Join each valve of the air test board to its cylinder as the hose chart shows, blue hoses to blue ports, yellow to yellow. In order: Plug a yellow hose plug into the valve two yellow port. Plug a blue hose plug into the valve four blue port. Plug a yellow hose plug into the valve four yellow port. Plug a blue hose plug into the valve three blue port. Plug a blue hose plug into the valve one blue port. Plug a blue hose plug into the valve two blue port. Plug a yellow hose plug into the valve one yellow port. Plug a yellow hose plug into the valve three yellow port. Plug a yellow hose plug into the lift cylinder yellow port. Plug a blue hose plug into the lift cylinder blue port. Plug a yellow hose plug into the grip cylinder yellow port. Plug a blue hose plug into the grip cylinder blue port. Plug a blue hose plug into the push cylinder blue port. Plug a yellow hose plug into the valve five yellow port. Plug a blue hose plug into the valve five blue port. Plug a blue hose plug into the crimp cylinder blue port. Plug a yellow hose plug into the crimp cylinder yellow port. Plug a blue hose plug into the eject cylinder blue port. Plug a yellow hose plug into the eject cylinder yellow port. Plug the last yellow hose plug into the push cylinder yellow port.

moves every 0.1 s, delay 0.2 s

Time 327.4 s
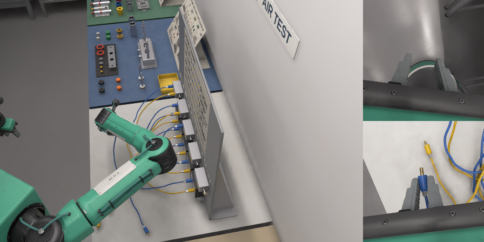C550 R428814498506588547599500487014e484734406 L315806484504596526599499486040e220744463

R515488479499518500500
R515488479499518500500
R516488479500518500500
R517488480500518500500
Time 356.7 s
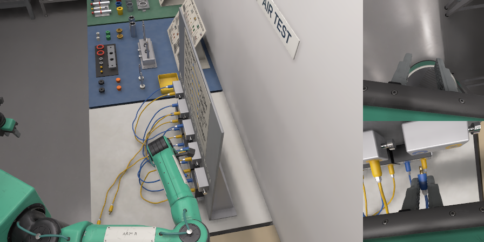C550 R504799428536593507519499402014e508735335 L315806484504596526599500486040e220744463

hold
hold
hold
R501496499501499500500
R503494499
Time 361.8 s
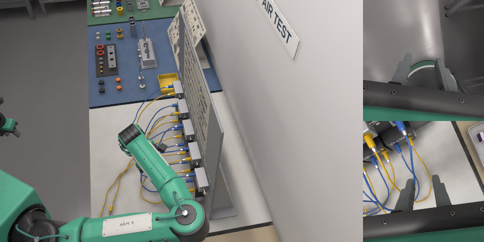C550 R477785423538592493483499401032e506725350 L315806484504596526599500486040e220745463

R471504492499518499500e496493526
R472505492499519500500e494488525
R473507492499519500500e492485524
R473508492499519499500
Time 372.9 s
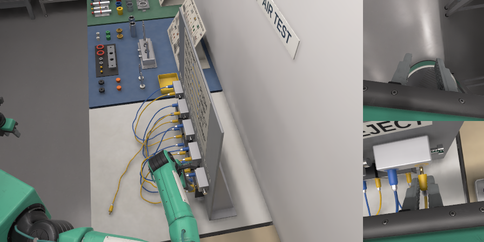C550 R511798416547588510520500402014e506735321 L315806484504596526599500486040e220744463

R505498501
hold
hold
hold
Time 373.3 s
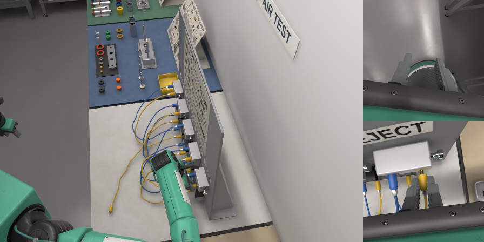C550 R512798416546588509520500402014e506735321 L315806484504596526599500486040e220744463

R503499501
R505499502
R507499502
R509499502
R510499502
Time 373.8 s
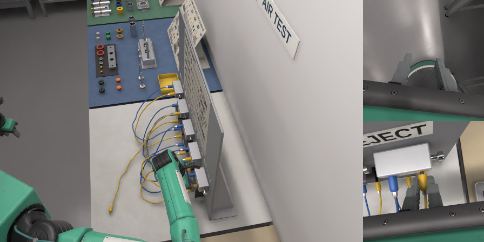C550 R513798416546588509519500402014e506735321 L315806484504596526599499486040e220744463

R509498502
hold
hold
R505499502
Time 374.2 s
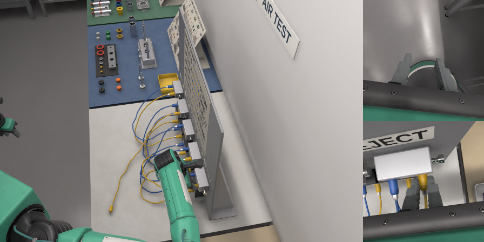C550 R514798416545589509520500402014e506735321 L314806484504596526599499486040e220744463

R502499501
R499499501
R497499500
hold
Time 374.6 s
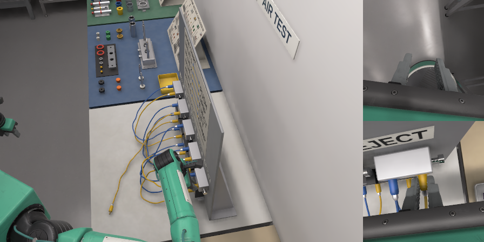C550 R514798416546588509519500402013e506735321 L315806484504596526599500486040e220744463

R497499500
hold
hold
R497499501500499501515
hold
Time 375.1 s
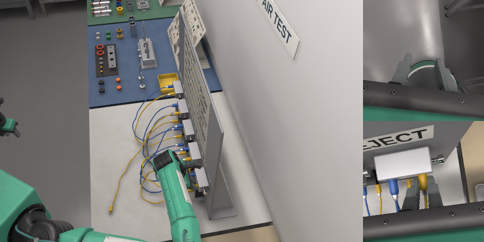C550 R514798416547588509519500402013e506735321 L315806484504596526599500486040e220744463

hold
R499499499
hold
hold
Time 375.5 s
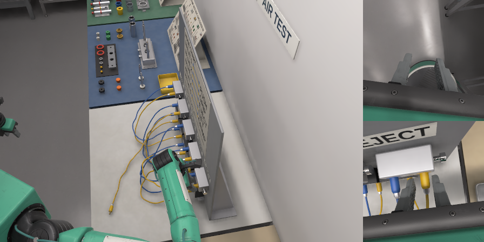C550 R513798417546588510520500402028e506735321 L315806484504596526599500486040e220744463

hold
hold
R495493499
R489486498
R481480499
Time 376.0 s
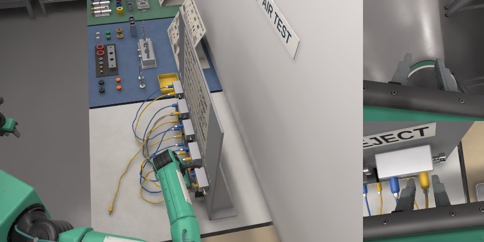C550 R513797416546588510520500402028e506735321 L315806484504596526599500486040e220744463

R474478501500501500500e500487510
R466478503500507500500
R461481503500512500500
R460486504500516500500
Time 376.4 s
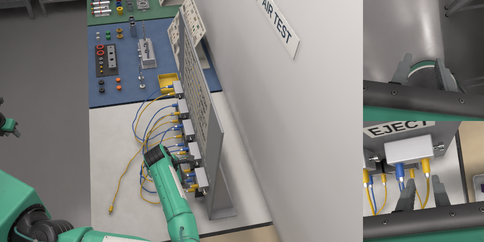C550 R503789417547588508516501401028e506731324 L315806484504596526599500486040e220745463

R463491503500518500500
R468495502500518500500
R471498500500518500500
R473500500500518500500
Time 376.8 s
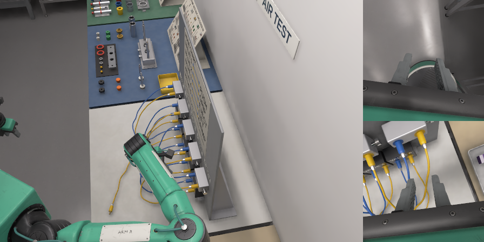C550 R488785418548588497492501400028e506723339 L315806484504596526599500486040e220745463

R474500500500518501500
R474501500500518501500e496489531
R474502499500518500500
R474503500500518500500
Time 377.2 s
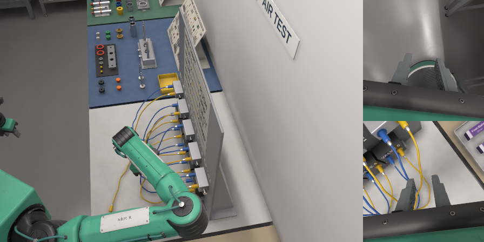C550 R477785418545588485467501406028e505719352 L315806484504596526599500486040e220744463

R475505501500518501504
R476506501500518501500
R477507499500518500500
R477508499500517500497
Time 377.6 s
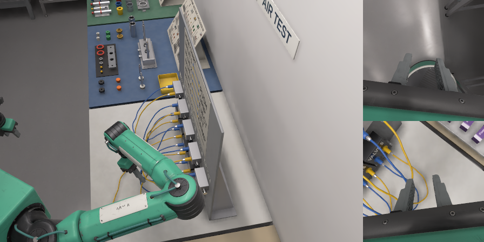C550 R466787419539588474443500418032e502718363 L315806484504596526599500486040e220744463

R477508499500517500500e494500521
R478509500500518500500
R479510500501518500500
R479511500501518501500
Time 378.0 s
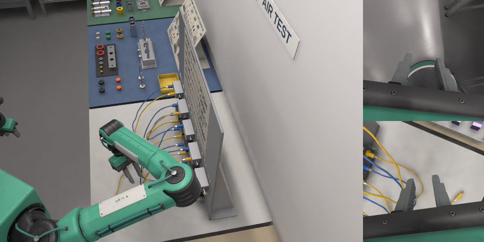C550 R456791419532588464424501435029e500718372 L315806484504596526599500486040e220744463

R478512499500518501500
R477513499500518501505
R477514499500518500500e496505515
R478516498501518500497
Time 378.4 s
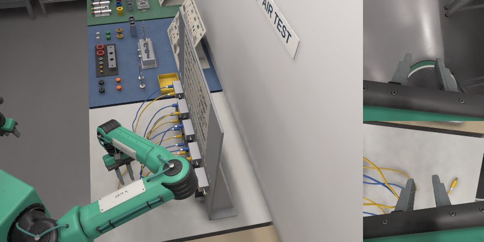C550 R447796419521588458410500456034e498721378 L315806484504596526599500486040e220744463

R479519497501518500497
R479521497500518501500
R479523498500518501500
R481525498500517500500
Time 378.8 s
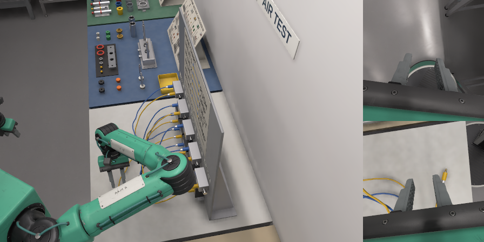C550 R438804418509588454402501482031e497724383 L315806484504596526599499486040e220744463

R481529496500517500500
R483535495501515500500e499519509
R486538496501511500500
R491534496501506500500
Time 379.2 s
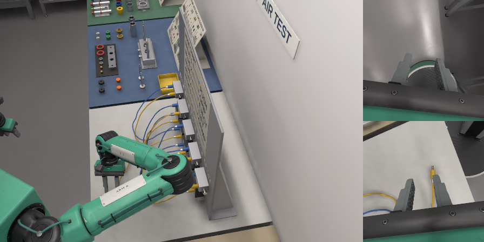C550 R430817417498588453400501506031e496732387 L315806484504596526599499486040e220744463

R495527496
R498520497
R499515498
R500508498
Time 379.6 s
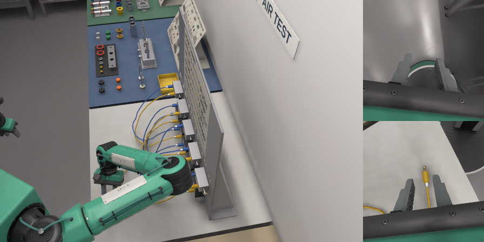C550 R427829416496588453401501511031e496739391 L315806484504596526599499486040e220744463

R501503498
hold
hold
hold
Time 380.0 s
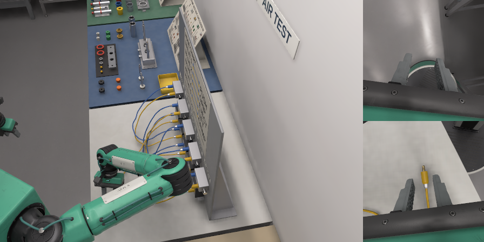C550 R427831416496588454401501511031e496740391 L315806484504596526599499486040e220744463

hold
R501499499
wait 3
R500505497500501501503
R499512495500502501497
R499517494500503501500
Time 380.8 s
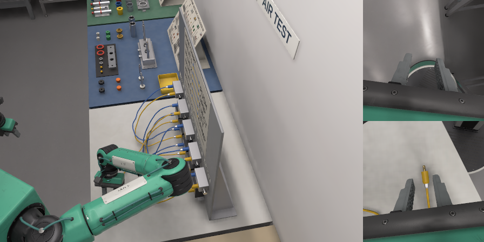C550 R428831416496588454401501511031e496741390 L315806484504596526599499486040e220744463

R499519495500502500492
R500517497e497508505
R499513499500500500500
R499509499
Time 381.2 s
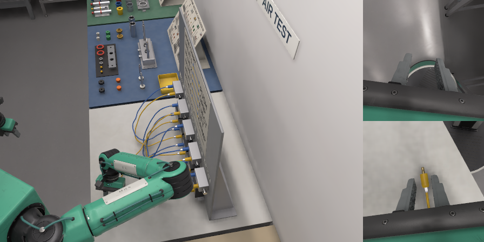C550 R427838414493588453401500514026e496745391 L315806484504596526599499486040e220744463

R500506499
R500504499
hold
R500500499
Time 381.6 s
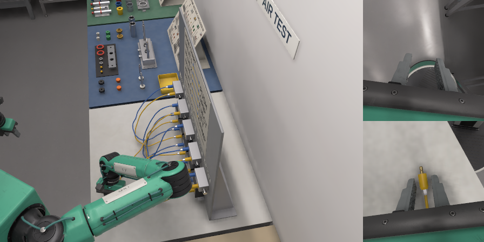C550 R427842414493588453401500514026e495747392 L315806484504596526599499486040e220745463

R500500499500500500473
hold
hold
hold
